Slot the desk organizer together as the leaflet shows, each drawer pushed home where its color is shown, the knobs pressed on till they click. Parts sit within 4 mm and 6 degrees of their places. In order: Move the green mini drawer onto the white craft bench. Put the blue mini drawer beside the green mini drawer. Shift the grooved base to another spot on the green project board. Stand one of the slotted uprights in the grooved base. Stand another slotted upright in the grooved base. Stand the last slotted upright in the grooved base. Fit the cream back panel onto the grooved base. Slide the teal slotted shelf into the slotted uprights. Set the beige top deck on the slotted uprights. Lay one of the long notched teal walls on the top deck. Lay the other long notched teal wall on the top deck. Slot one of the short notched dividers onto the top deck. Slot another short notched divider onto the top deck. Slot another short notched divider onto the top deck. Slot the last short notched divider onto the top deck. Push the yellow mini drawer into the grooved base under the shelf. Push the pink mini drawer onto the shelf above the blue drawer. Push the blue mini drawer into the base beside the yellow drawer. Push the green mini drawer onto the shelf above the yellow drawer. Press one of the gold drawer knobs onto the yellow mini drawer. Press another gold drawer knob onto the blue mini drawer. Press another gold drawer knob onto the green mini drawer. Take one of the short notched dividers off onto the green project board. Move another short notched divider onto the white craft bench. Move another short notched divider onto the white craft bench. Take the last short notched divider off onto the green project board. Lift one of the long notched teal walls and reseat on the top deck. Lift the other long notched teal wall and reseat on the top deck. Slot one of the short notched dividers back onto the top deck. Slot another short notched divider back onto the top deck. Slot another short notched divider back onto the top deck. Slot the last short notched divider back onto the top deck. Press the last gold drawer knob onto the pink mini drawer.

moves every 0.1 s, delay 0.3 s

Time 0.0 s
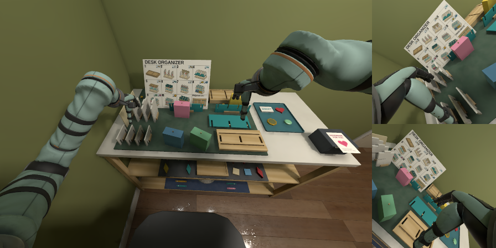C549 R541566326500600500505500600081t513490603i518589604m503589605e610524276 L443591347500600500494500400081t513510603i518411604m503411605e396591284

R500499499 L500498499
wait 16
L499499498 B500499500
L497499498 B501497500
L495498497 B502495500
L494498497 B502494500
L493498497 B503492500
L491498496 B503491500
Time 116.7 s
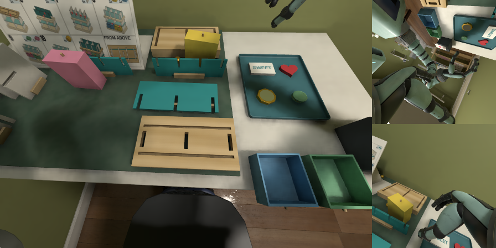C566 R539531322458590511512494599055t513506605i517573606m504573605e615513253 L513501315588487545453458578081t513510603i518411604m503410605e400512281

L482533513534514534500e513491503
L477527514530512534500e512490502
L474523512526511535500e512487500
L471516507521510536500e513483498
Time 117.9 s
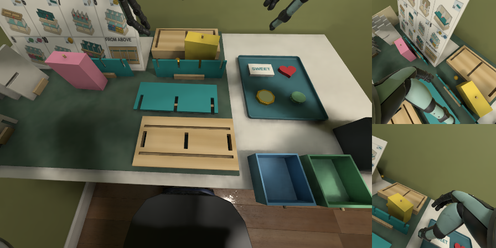C565 R539532322458590511512494599055t513506605i517573606m504573605e615513253 L484532323557579522582446483081t513510603i518411604m503410605e412497280

L492494498503499507500e504496499
L495496498501499504500e503499501
hold
hold
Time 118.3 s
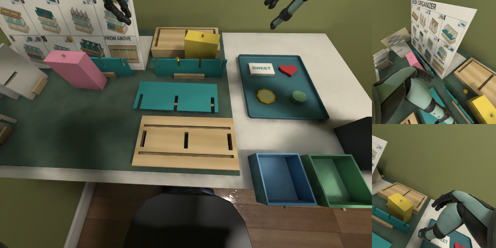C565 R539532322458590511512494599055t513506605i517573606m504573605e615513253 L478529323541586529591463481081t513510603i518411604m503410605e415493278

hold
R499498499
L499498499
L498499499
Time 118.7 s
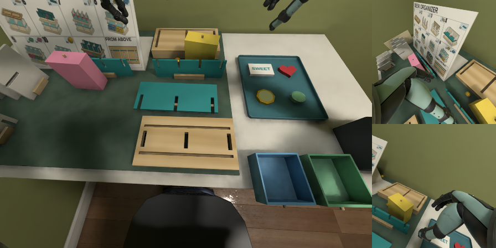C565 R539532322458590511512494599055t513506605i517573606m504573605e615513253 L477529323539587529592465482081t513510603i518411604m503410605e415493278

L498499499
hold
hold
hold
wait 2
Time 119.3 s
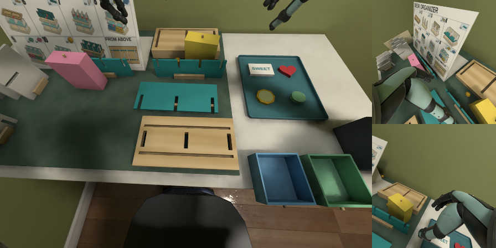C565 R539532322458590511512494599055t513506605i517573606m504573605e615513253 L477529323539587529592465482081t513510603i518411604m503410605e415493278

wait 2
R499500504 L500501503
R499503509 L501505508t500498501i500502501m500502500
R499506517 L502509515500499501500t500495501i500503501
R499509523 L503512521t500498501i500502501m500502500
R499510526 L504515525501500501500t500499500i500502500m500503500
R500510526 L504517526501500501500t500498500i500503500
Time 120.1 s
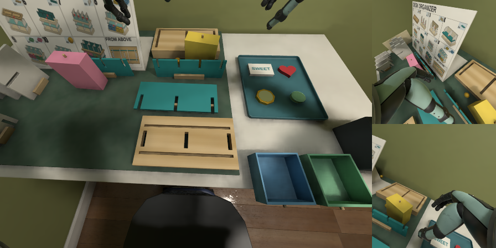C565 R539533325458590511512494599055t513506605i517573606m504573605e614514255 L477531326539587529592465482081t513509604i518412605m503411605e416494279

R500509526 L503517526501500501500t500495501i500501500m500501500
R499510526 L503515525501500501500t500490502i500502501m500502501
R498511527 L503515526501499501500t500498500i500499499m500504500
R499512528 L504515527t500499500m500505500
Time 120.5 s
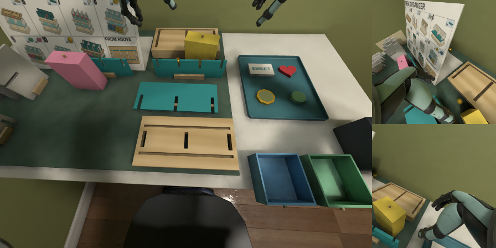C565 R539538337458590510512494599055t513506605i517573606m504573605e611517261 L479538338537588529593467482077t513506604i518418606m503414605e421498283

R499512528 L504515527501500501500t500501499i500500499
R500512527 L503515526t500497500m500501500
R499511524 L502515524t500487501i500507501m500504500
R497511521 L500515521501499501500t500499500i500502500m500502500
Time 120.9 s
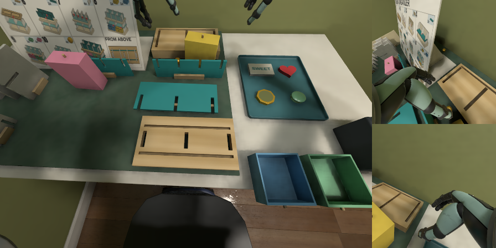C565 R539544350458590510512495599055t513506605i517573606m504573605e606521268 L481546350535589530593468483070t513501605i518418606m503418605e428503288

R495513516 L497514516t500498500i500501500
R494515511 L494513512t500506499i500498499
R492517508e490508509 L492512510i500500499
R492517506 L491512509
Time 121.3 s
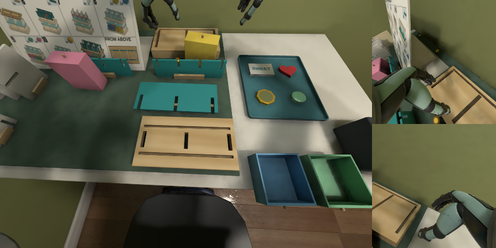C565 R539550360458590510512495599055t513506605i517573606m504573605e601525274 L482553360533589530594470484061t513495605i517422606m504421605e436509291

R493517505 L491512509
R493517504 L491512509
R494515503500500500500 L492510507
R494512501 L491507504
